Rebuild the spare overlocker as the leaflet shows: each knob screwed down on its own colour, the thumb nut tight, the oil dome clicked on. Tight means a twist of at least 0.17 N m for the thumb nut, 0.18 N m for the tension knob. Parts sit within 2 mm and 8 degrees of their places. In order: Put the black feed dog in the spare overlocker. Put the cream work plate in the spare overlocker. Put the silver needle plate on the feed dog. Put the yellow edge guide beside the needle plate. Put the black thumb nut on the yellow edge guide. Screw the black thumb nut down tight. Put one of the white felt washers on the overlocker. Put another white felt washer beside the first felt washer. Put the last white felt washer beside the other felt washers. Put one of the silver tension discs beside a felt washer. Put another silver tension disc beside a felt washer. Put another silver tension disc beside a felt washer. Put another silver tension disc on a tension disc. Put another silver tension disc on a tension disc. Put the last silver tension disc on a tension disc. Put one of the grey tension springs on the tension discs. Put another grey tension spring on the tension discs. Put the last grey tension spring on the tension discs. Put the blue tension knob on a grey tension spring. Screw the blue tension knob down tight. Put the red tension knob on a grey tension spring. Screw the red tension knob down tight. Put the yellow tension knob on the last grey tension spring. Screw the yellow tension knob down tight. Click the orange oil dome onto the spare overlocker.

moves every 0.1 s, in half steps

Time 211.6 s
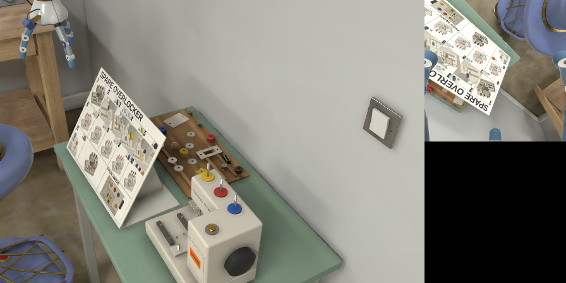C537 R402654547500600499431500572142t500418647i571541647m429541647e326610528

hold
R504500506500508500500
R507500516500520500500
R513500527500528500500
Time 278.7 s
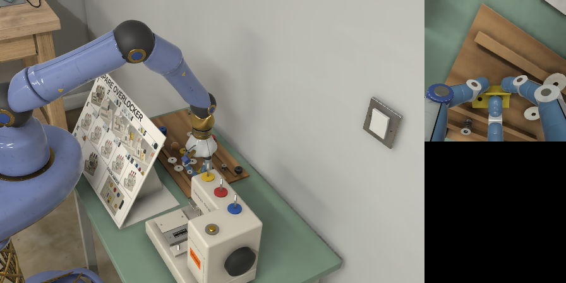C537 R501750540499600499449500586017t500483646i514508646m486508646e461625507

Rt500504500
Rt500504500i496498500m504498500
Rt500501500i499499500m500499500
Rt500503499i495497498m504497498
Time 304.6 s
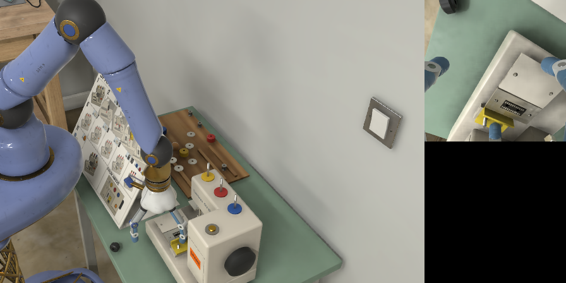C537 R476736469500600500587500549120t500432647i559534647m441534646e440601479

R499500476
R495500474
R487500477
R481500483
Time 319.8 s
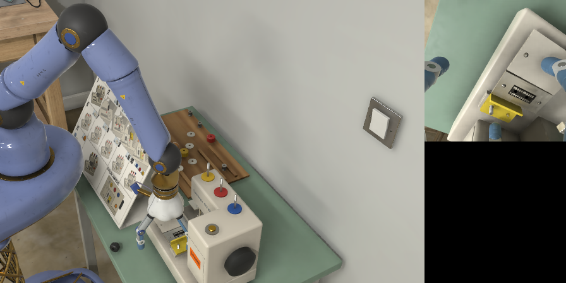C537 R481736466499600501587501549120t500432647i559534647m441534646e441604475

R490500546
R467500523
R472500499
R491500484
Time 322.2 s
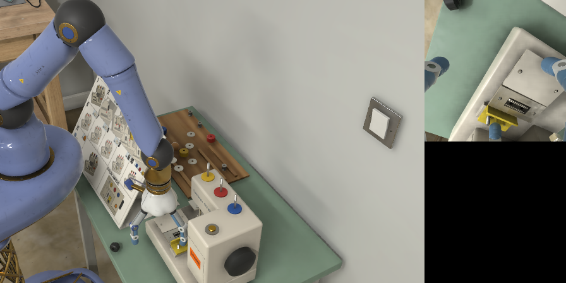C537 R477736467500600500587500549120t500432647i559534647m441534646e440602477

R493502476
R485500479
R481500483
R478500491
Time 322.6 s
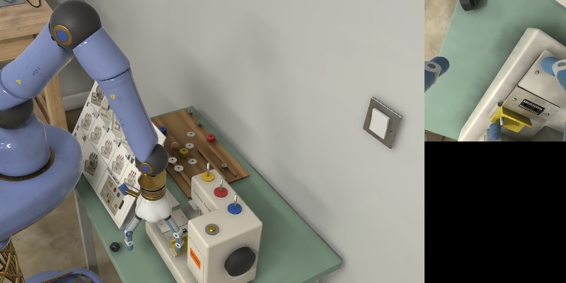C537 R473737463499600501587500549120t500432647i559534647m441534646e439602474

R480498495
R493498484
R509500470
R537502485
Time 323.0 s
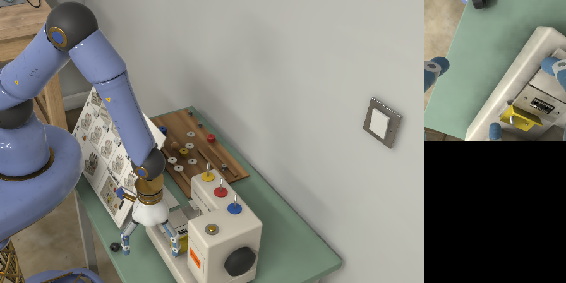C537 R473736459499600501587500549120t500432647i559534647m441534646e438602472

R558500510
R546500542
R522498559
R488498548
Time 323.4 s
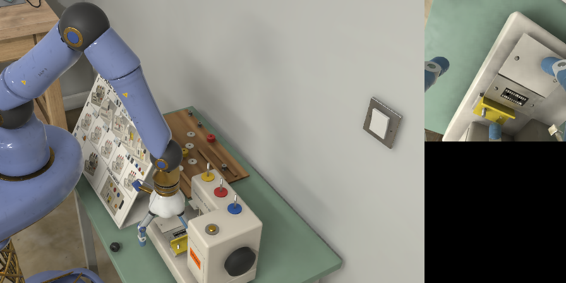C537 R481736468499600500587501549120t500432647i559534647m441534646e442604477

R463500523
R472500499
R493498484
R499498478
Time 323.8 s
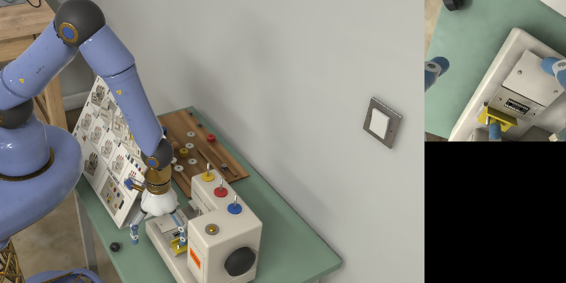C537 R477736468500600500587500549120t500432647i559534647m441534646e440602478

R493498476
R487498477
R483500483
R480500491
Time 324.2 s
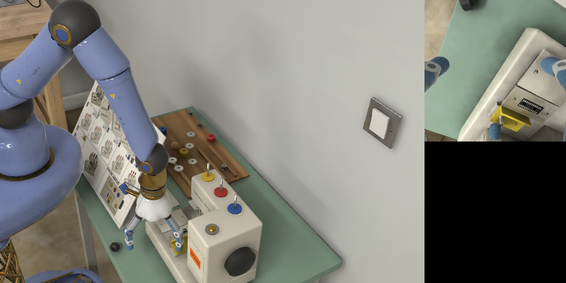C537 R473736463499600501587500549120t500432647i559534647m441534646e439601474

R480498495
R493498484
R511500470
R539500485
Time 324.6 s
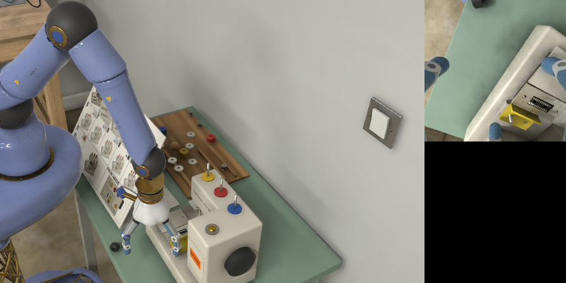C537 R474736459499600501587500549120t500432647i559534647m441534646e438601472

R556500508
R540500511
R514500505
hold
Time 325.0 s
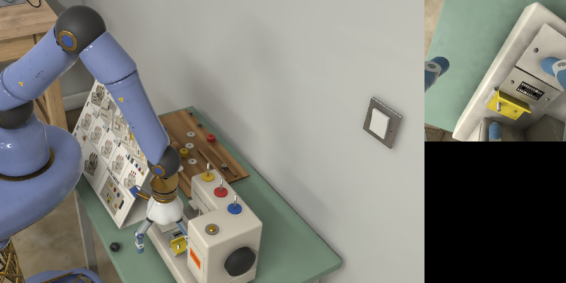C537 R480736461499600500587500549120t500432647i559534647m441534646e441604473

hold
R500496492500486500500t500502500i498499500m503498501
R499492484500470500500t500508500i494496500m508496501
R503492482500466500500t500511500i490494500m511494500
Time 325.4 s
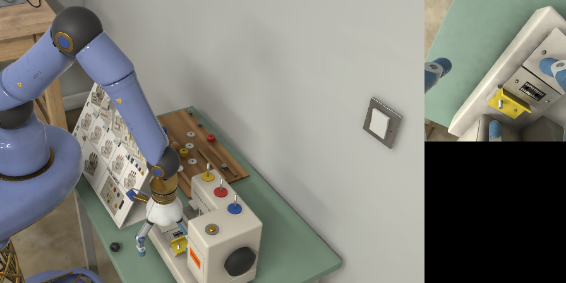C537 R480735459499600500579500561110t500437647i555532647m446531647e440604472

R511492484500466500500t500510500i490494500m509495500
R517494487500468500500t500506500i490495500m509495500
R516496491500468500500t500504500i490494500m510494500
R518498495500466500500t500505500i490494500m510494500
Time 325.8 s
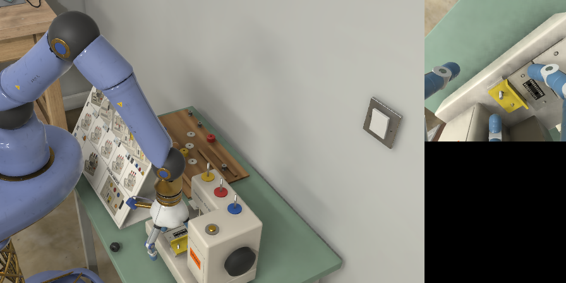C537 R484734456499600500561501579086t500445647i543525647m458525647e439605468

R518500499500466500500t500507500i490494500m510494500
R520500503500468500500t500508500i489494500m510494500
R520498505500468500500t500509500i489494500m511494500
R516500509500468498500t500512500i489494500m511493500
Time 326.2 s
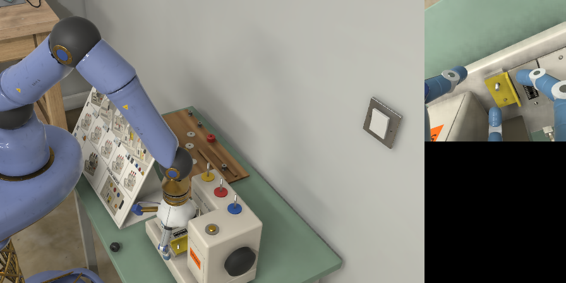C537 R487734457499600500542501591064t500454647i532519647m468518647e440606466

R510500508500462500500t500512500i490494500m506496500
R504500506500436502500t500513500i495497500m505497500
R500500502502414500500t500513500i495497500m506497500
R500504500502440500500t500513500i495497500
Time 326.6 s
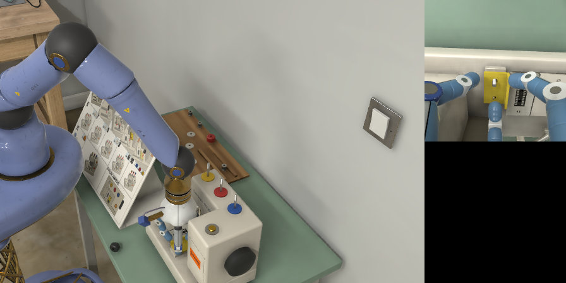C537 R488734458499600500491500600037t500472647i523513647m477513647e439607462

R500506500500480500500t500506500i495497500m506497500
R500508500t500506499i496497499m505497499
R500506500t500507497i491495496m510494496
R502506498t500513494i483491491m516491491
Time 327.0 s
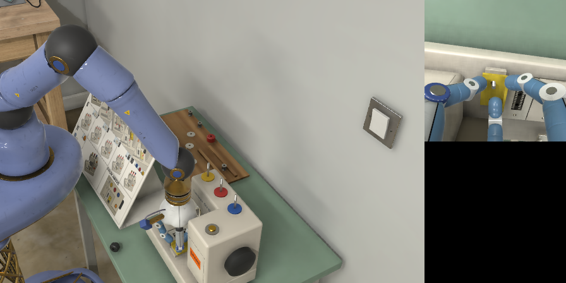C537 R488735458499600500487500599021t500482645i519511646m486508645e439608461

Rt500516492i477487487m520488487
Rt500519489i469482479m523487483
Rt500517490i466480474m519489484
Rt500514491i467481474
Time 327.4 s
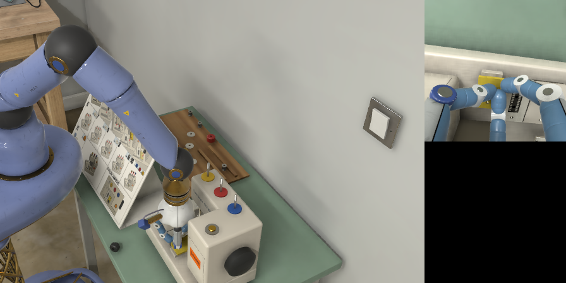C537 R487735458498600500487500599002t500494639i514508644m501504637e439609461

Rm513488487
hold
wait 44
R514502495498508496500
R514502495498548496500
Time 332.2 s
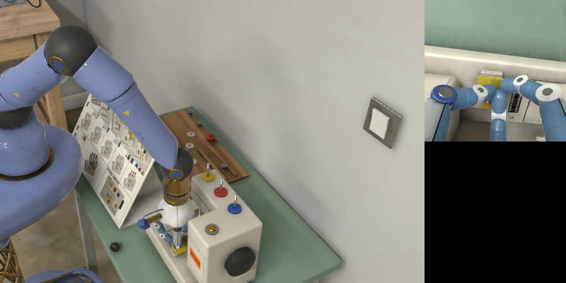C537 R486735458498600500489500599001t500494639i514508644m502504637e439608461

R514502495498582496500
R516502495498562496500
hold
Rm509488489
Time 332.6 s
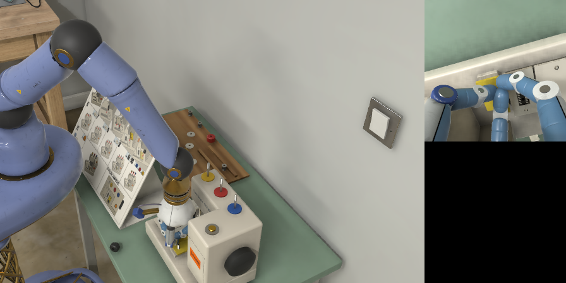C537 R487735459498600501528500596003t500495639i516501644m506504634e441608465

Rm508488491
Rt500510493
hold
hold
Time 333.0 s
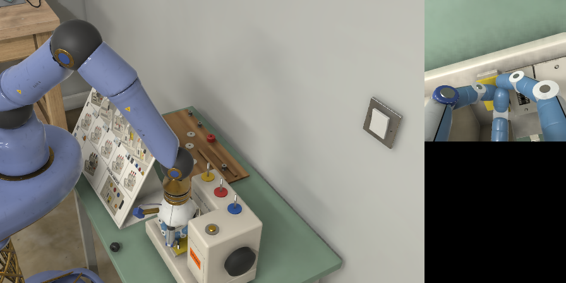C537 R487735459498600501528500596003t500495639i517500644m507504634e441608465

Rt500509494i467490477m506489493
Rt500508495i469491478m504490494
Rt500507495i470492479m503490494
Rt500506496i471491480m504492495
R512500490t500504497i475493485m500494499
R512496490t500494503i487500495m489500507
R510492490t500487506i499506502m479507512
R508488492t500487505i502508502m477508511
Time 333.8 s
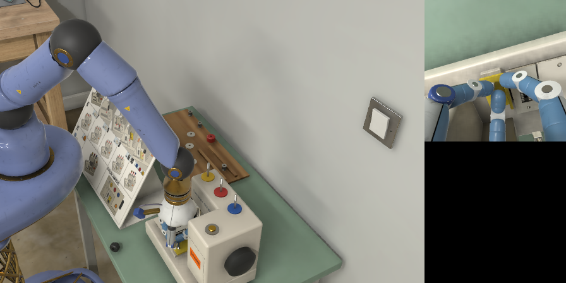C537 R488734458499600500528500596013t500486644i520505646m494507643e440607465

R504476496500504498500t500491503i500508501m483506507
R498464498500510500500t500498501i497504500m493501502
R482456501500518500500t500494501i502504500m493502501
R470452503500524500500t500489501i508505500m490505500
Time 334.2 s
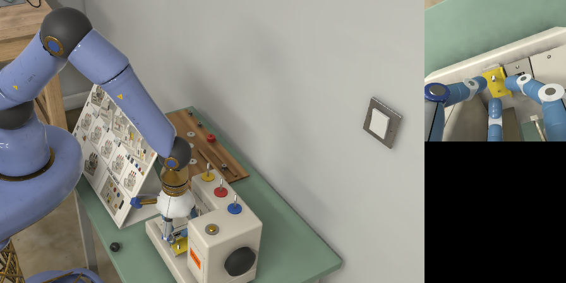C537 R486726458499600500537500593028t500478646i519512647m481511646e436602467

R468448507500530500500t500484501i513507500m487508500
R472442511500534500500t500483500i515508500m485509500
R471438515500536502500t500483500i516509500m484509500
R471436517502538502500t500483500i516509500m484509500
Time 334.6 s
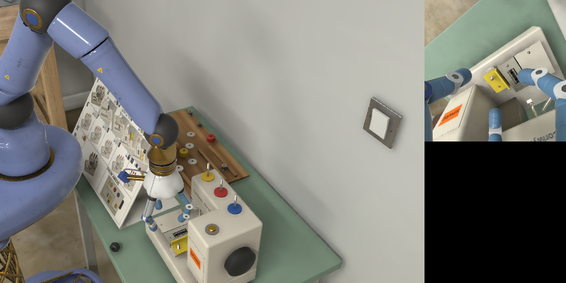C537 R479713461500600500560500580069t500457647i536521647m464521647e426593474

R469436517502538502500t500482500i516509500m483509500
R467438515500538502500t500483500i516509500m484509500
R465436517500538502500
R465434519502536500500
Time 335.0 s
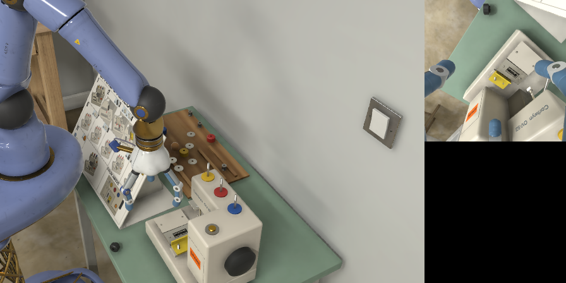C537 R472699465500600500580500559107t500438647i553531647m447531647e414586482

R465432517502536500500
R467434515502538502500
R467436515500538502500
R467438515500538502500
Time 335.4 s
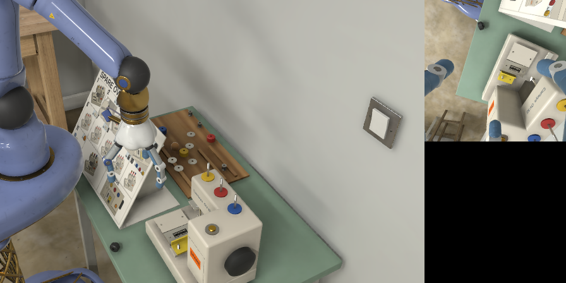C537 R465685468501600500594499534110t500437647i555532647m446531647e400581491

R469444513502534502500
R474454511502528502500
R484472507500518502500
R494490504
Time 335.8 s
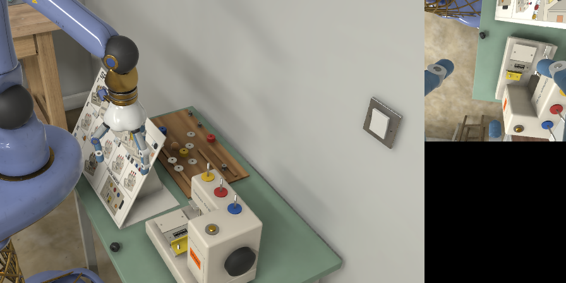C537 R460676470500600500599500517110t500437647i555532647m446531647e391580496

hold
hold
hold
B497503500
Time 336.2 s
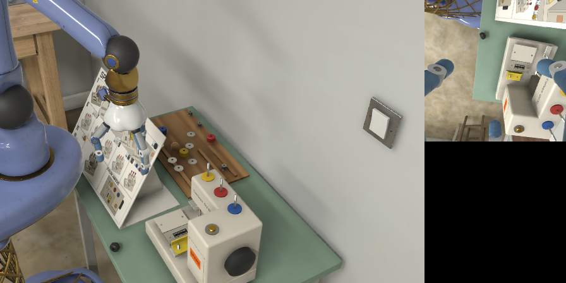C537 R460676470500600501599500517110t500437647i555532647m446531647e391580496

B492510500
R496498500 B486518500
B481524500
B480526501
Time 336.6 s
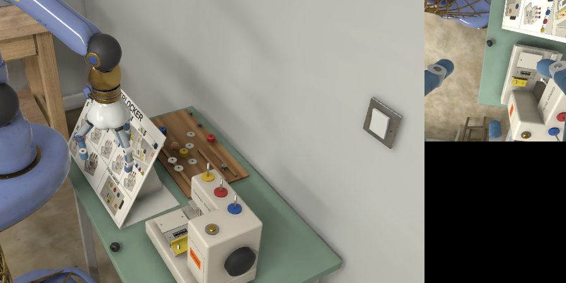C537 R449676472500600501599500517110t500437647i555532647m446531647e382580497

B481524501
B485519500
B491512500
hold
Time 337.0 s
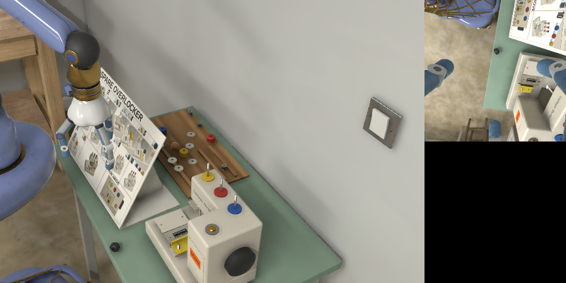C537 R440676473500600501599500517110t500437647i555532647m446531647e371580499

hold
hold
hold
hold
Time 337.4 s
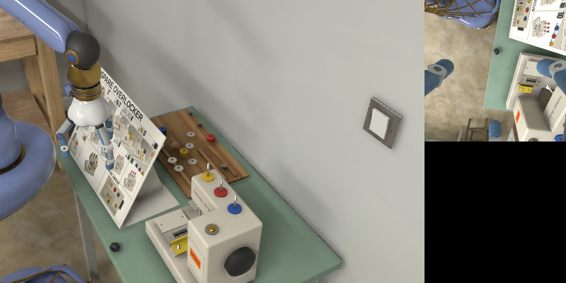C537 R440676473500600501599500517110t500437647i555532647m446531647e371580499

hold
R504528500500488500500t500504500i499499500m502499500
R506558498500476500500t500509500i494497500m507496500
R508574496500468500500t500513500i491495500m510494500
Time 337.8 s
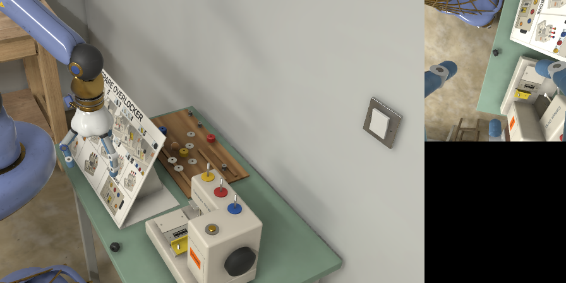C537 R441685473499600501596501529100t500443647i551530647m449529647e375580497

R506576494500466500500t500509500i491495500m510494500
R506582494500464500500t500505500i491494500m510494500
R508584496500464498500t500502500i490494500m510494500
R506586496500464498500t500504500i490494500m511494500
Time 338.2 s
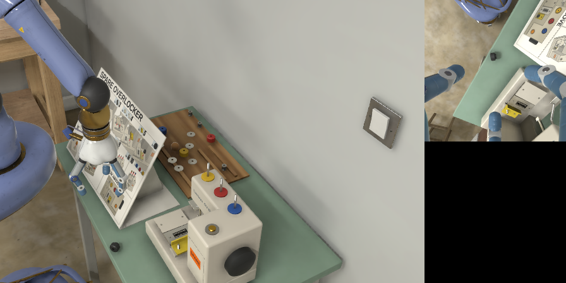C537 R443703472499600501584500554077t500451647i540523647m462522647e387583490

R504586494498464498500t500507500i489494500m511494500
R506586494498464500500t500511500i489494500m511494500
R508586496500464500500t500512500i489494500m511494500
R510584494500466498500t500512500i493496500m505497500
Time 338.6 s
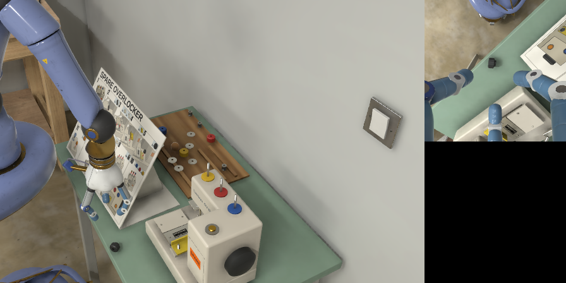C537 R444723471498600501566501575049t500463647i527516647m474515647e402590482

R510584492498464498500t500512500i495497500m505497500
R510584494498464498500t500504499i494497498m505497498
R508580496500466498500t500512495i481489492m519489492
R504568498500472498500t500501500i498499500m501499500
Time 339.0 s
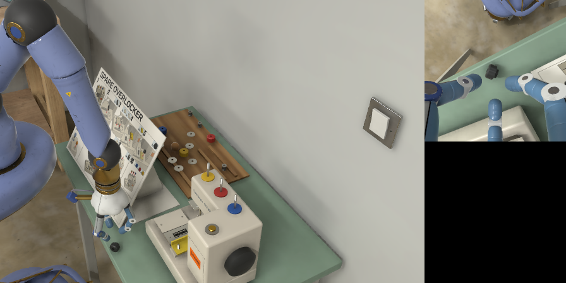C537 R446741470499600500545500589023t500476644i515509643m486508643e417601475

R502556500498478498500t500509497i491495496m508495496
R500532500498488500500t500498503i508505504m491505504
Rt500498502
Rt500496502
